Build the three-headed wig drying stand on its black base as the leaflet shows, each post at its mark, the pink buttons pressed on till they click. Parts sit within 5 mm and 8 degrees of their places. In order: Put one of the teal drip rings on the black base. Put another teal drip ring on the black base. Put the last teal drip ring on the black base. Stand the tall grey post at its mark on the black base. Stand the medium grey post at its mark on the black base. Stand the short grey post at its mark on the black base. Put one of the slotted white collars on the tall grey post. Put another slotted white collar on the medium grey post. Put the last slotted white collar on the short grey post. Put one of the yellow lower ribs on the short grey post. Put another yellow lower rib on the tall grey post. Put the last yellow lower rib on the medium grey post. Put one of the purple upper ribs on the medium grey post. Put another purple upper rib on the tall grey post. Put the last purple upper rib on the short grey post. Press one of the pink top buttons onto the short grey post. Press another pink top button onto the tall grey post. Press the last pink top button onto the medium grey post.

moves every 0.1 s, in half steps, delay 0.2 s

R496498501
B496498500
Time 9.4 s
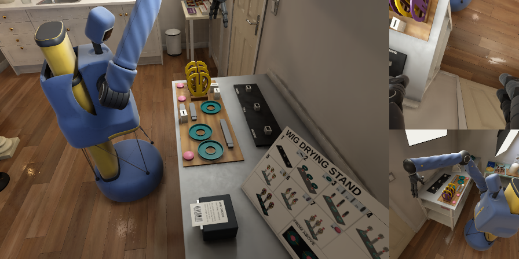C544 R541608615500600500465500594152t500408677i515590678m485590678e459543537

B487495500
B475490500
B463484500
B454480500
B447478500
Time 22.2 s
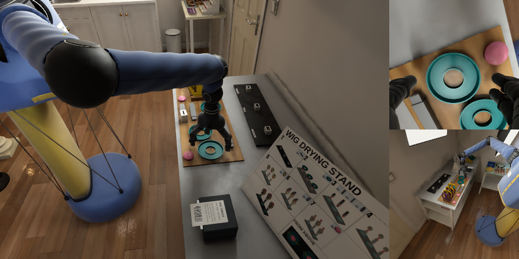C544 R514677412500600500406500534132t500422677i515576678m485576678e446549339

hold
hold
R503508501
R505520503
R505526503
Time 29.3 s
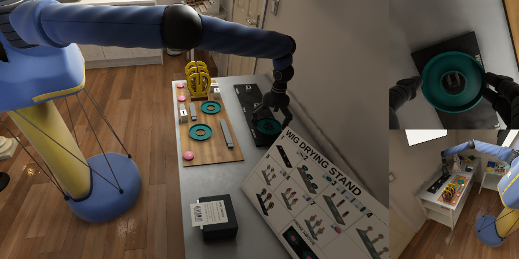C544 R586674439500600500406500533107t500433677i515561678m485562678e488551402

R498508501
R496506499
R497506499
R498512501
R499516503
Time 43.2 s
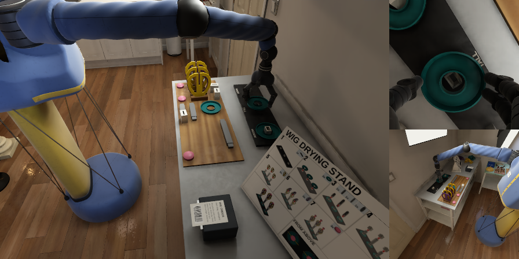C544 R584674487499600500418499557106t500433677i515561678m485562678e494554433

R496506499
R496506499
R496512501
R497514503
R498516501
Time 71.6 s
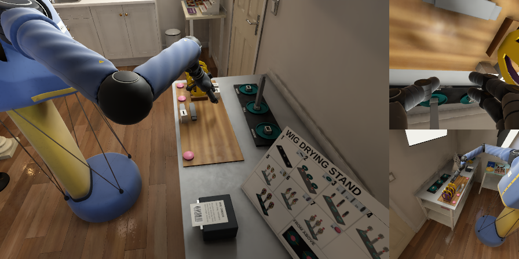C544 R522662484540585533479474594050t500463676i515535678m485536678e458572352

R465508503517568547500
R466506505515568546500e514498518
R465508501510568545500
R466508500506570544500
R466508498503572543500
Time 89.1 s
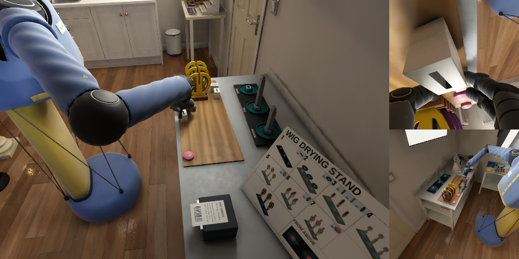C544 R483684487495576564404479517028t500476678i515521679m485531678e445576340

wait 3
R497498503
R497494503
R497490503
R499486503
R499486503
hold
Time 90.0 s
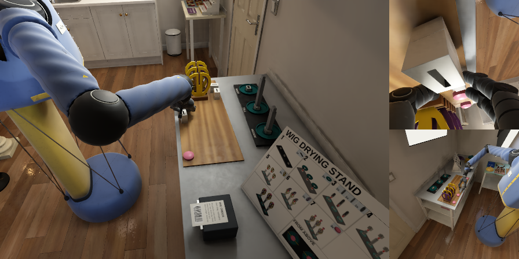C544 R482683488495576564404479517028t500475679i515521680m485531678e445576340

hold
hold
R509486501
R523474501497498499500
R539466504494496496500
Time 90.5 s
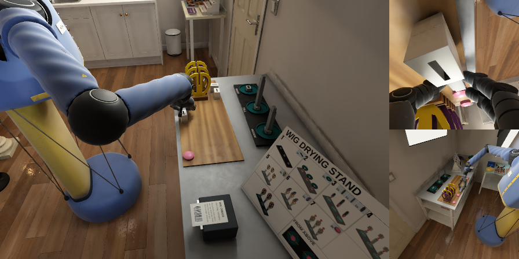C544 R483681488494576564404479517028t500475679i515521680m485531678e445575340

R550462511493492490500e528482522
R564454517486484482500
R578452521479478473500
R584452527474474466500
R587458529471470463500
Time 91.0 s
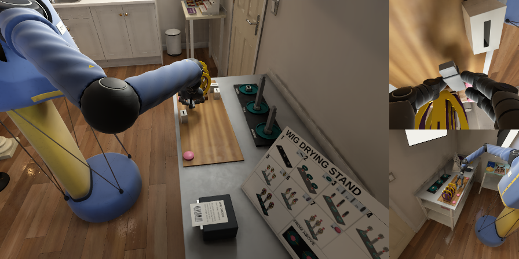C544 R494673489496580560401487511028t500475679i515521680m485531678e451572345

R589462534469470462500e571466584
R590466538469470462500e572458592
R591468542469470462500
R591470542469470462500
R590472544469470462500
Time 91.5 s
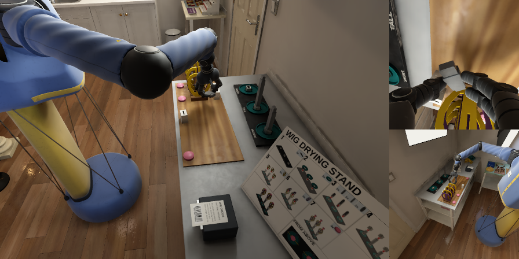C544 R521663497513592537404521480028t500475679i515521680m485531678e469563365

R590478544470470459500
R591484542470470459500e543478587
R591486540471470461500e538476584
R588490543471470461500
R584496544470470459500
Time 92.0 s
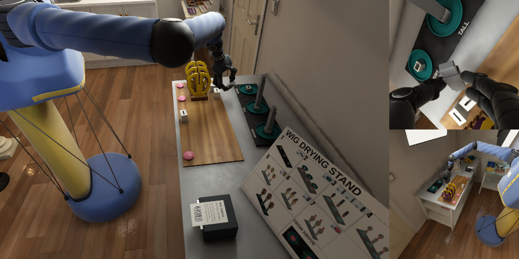C544 R548657508536591519426541447028t500475679i515521680m485531678e482556388

R585496548470470459500
R586498552470470459500
R586500556473468461500e520500574
R579504561473470462500
R556510564476474466500
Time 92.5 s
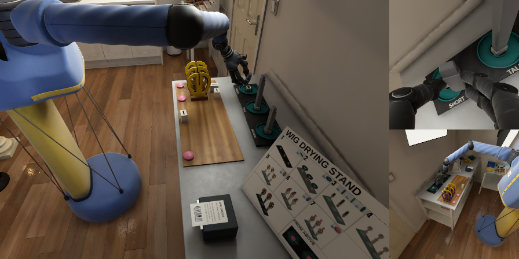C544 R570657518559580510456543421028t500475679i515521680m485531678e490552410

R529514564483480472500
R491516543490488482500
R460512519494494489500
R457512503
R473514500
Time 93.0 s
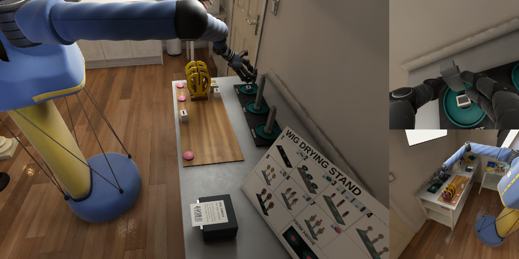C544 R582660534575565510484533407028t500476679i515521680m485531678e493553426

R488516502
R494514502
R496506501
hold
R496496501
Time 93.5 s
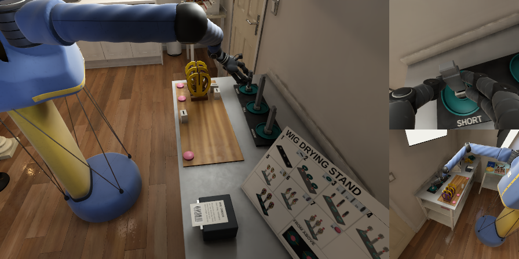C544 R577664534576564510485533407028t500476679i515521680m485531678e493555426

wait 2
R499502504498500501500
R500506506496502501500
R500508506
R499508503497502499500
R498506501
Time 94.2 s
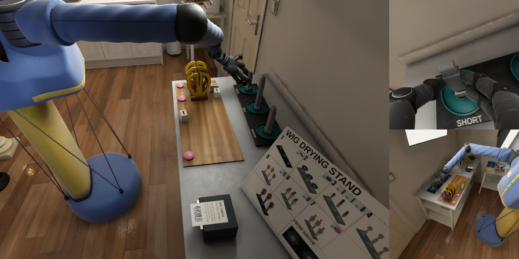C544 R577665534576564510484532407028t500476679i515521680m485531678e493556428

R496506501
hold
hold
hold
hold
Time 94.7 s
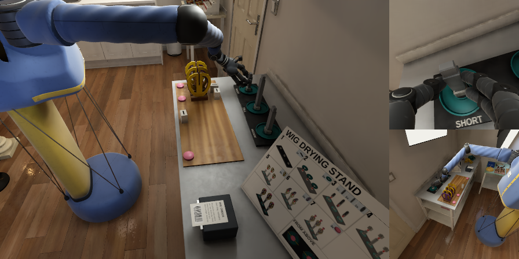C544 R577668534576564508484531406028t500476679i515521680m485531678e494558430

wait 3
R498484501
R499474503
R499478503
hold
hold
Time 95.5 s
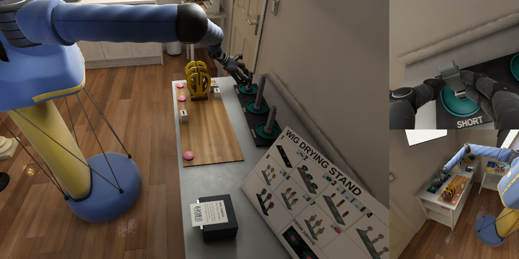C544 R577665535576564508484531406028t500476679i515521680m485531678e494556429

hold
R496500501
R496502499500502500500
R496504499
R496506501
R496506501
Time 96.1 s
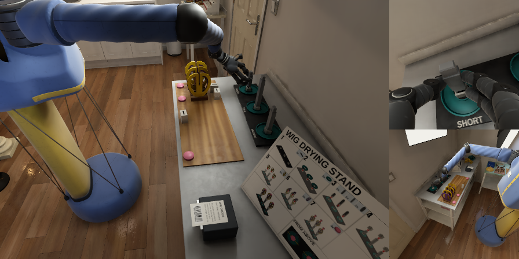C544 R577665534576564508483531406028t500476679i515521680m485531678e494557429

R496506501
hold
hold
hold
R496484499
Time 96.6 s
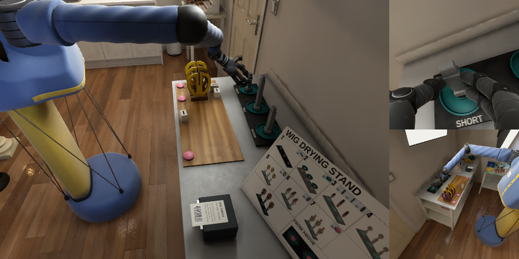C544 R577667534576564508483531407028t500476679i515521680m485531678e494558430

R496476499
R498480501
hold
hold
R496496501
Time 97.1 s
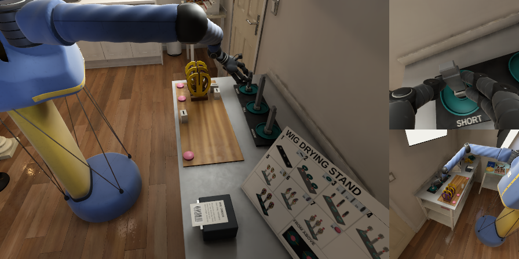C544 R577664534576564508483531407028t500476679i515521680m485531678e494556429

hold
R499496503501500496500
R501498504501500491500
R501500502502500487500
R501500502502500487500
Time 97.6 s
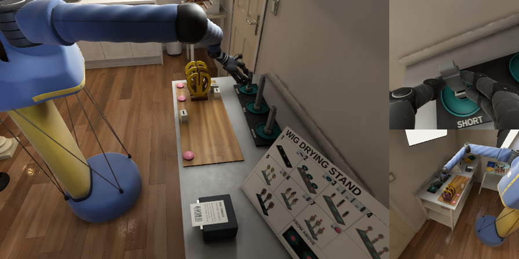C544 R577664535577563508484532407028t500476679i515521680m485531678e494557429

R501500502502500487500
R501498502502498487500
hold
hold
hold
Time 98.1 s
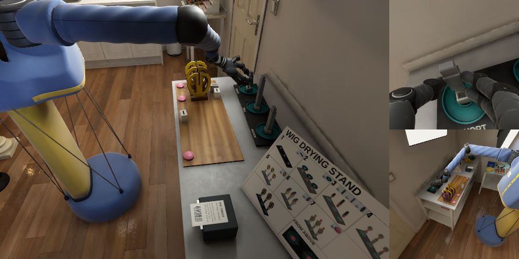C544 R578665535584554509488535407028t500476679i515521680m485531678e494558429

hold
R496496501501500504500
R494496502501498510500
R494496502502496512500e501492491
R494496502501496510500
R496496501500498506500
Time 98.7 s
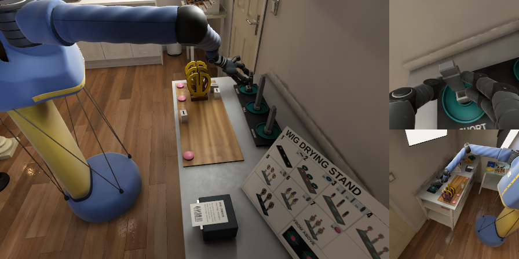C544 R578665535582556510487535407028t500476679i515521680m485531678e493557428

hold
R498496501501500502500
hold
hold
R496498501495504504500
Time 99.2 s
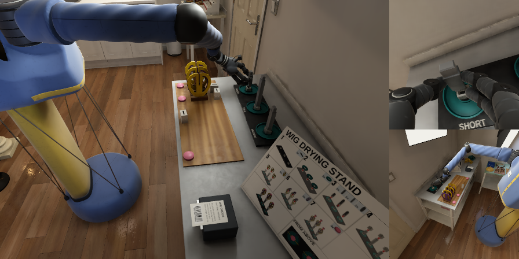C544 R578665535579561512487535407028t500476679i515521680m485531678e493556427

R496498501492506507500
R497498503494504506500
R496496501
hold
hold
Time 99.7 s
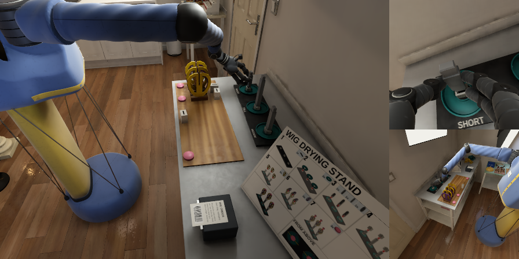C544 R578665535577564508484531406028t500476679i515521680m485531678e494556430

R497494499503502495500
R496494499505500490500
R496494499506500492500
hold
hold
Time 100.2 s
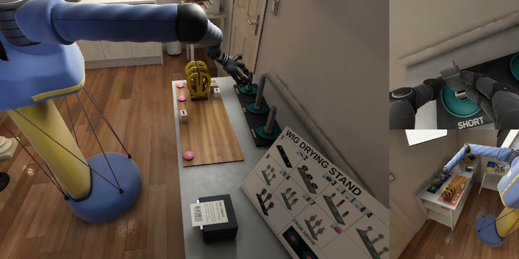C544 R577665535578562509484533407028t500476679i515521680m485531678e494557429

hold
R499500503495498504500
R499500503492498509500
R499498503
R496498501497500503500
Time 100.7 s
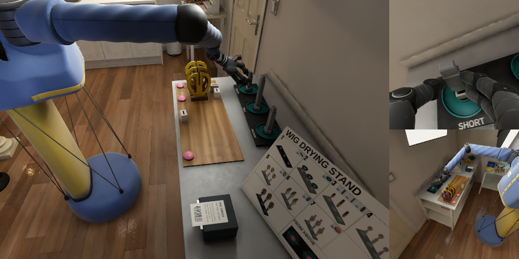C544 R577665534578561509484534407028t500476679i515521680m485531678e493557429

hold
hold
R498494501504500494500
R500492500508498491500
R499494498506498494500
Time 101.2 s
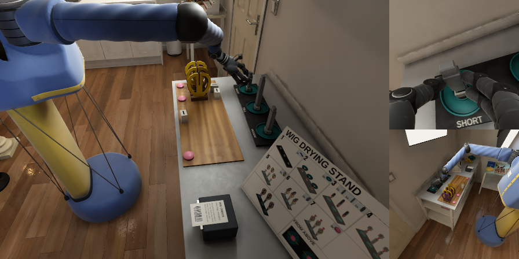C544 R577665535576564508484531406028t500476679i515521680m485531678e494556430

hold
hold
hold
R496496501497502503500
R494498502492504507500
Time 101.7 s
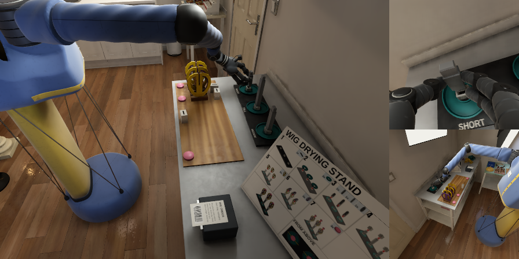C544 R578665535579561511486535407028t500476679i515521680m485531678e493556427

R495498504494502506500
hold
hold
hold
R496494501504500494500
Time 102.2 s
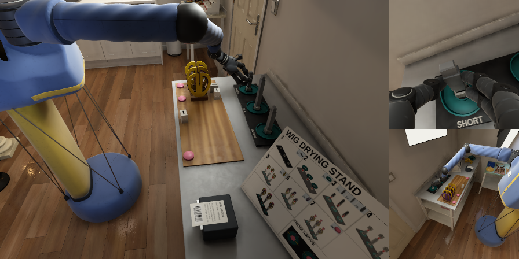C544 R577665535577564508483531406028t500476679i515521680m485531678e494556430

R496492501507498489500
R497492499
hold
hold
hold
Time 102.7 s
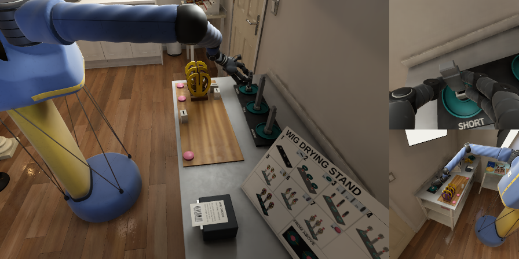C544 R577664534579560510486535407028t500476679i515521680m485531678e493557427

R497500503497500505500
R497502503493502511500
R499500503
hold
hold
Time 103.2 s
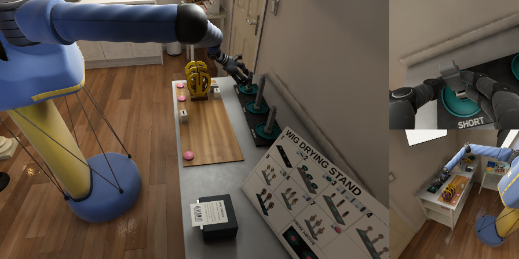C544 R577665535577563509484532407028t500476679i515521680m485531678e494557429

hold
R496494499503500495500
R496492499507498489500
hold
hold
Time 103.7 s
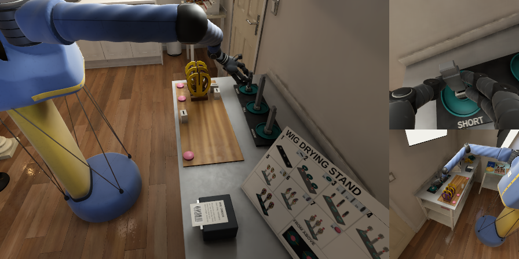C544 R577665535578562509484533407028t500476679i515521680m485531678e494557429

hold
hold
R498500501497502503500
R498502501494502506500
R497504503494502506500
R497506503
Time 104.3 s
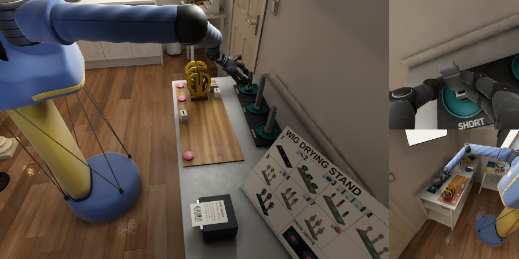C544 R577665535579561510485534407028t500476679i515521680m485531678e493557428

R498506501
R500504500
R498500501
hold
hold
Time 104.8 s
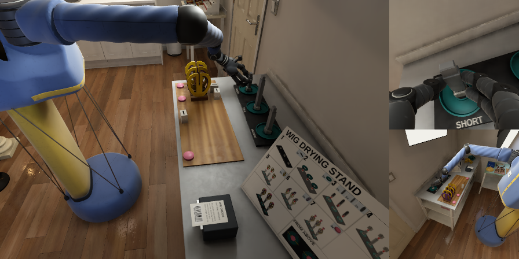C544 R578667535577564507483531406028t500476679i515521680m485531678e494558430

hold
R498506501502500499500
R497514499503500497500
R497516499
R496510501501500497500
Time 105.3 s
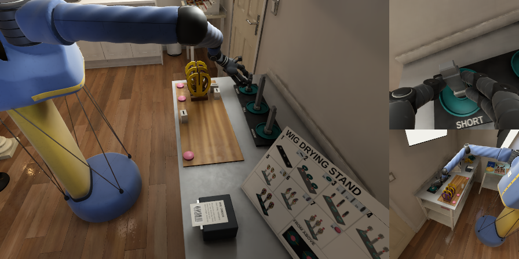C544 R577669535577563508483532407028t500476679i515521680m485531678e494559430

R497508503
R496506501502500499500
R498504501
hold
R498502501
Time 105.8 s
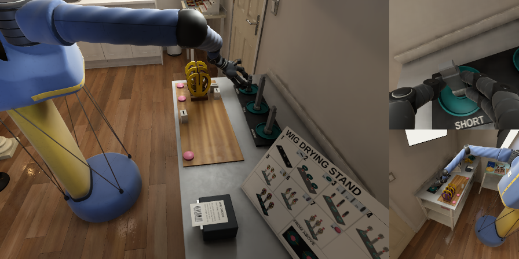C544 R577671535578562508483533407028t500475679i515520680m485531678e494561430

hold
Rt500506498i500491497
Rt500502499i500497499
R498500501t500499500i500501500m500501500
Rt500498500i500502500m500503500
Rt500497500i500503500m500504500
R498494501t500496500i500504500m500505500
R496490501t500488498i500515499m500511500
R489484499i500514498m500511500
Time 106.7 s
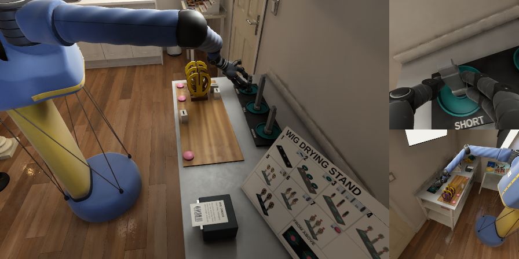C544 R578672535578562509484533407033t500472679i515522680m485534678e494561430

R480478498t500493498i500510498m500506500
R470464497t500499499i500503499m500499500
R460456492503502503500m500496500
R451460480513506515500m500494500
R448472464526510529500m500493500
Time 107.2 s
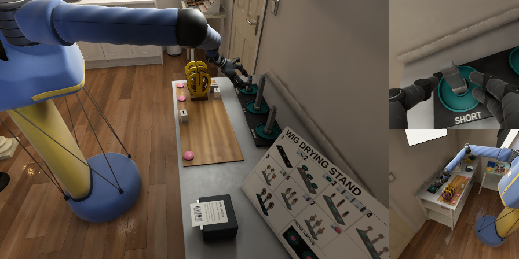C544 R574668534578562509484534407056t500462677i515536678m485544678e493559427

R455486458536514539500m500495500
R462494460539514542500t500501500e477510402
R467498464539514542500e476512407
R468500466539512544500
R469504462539512544500
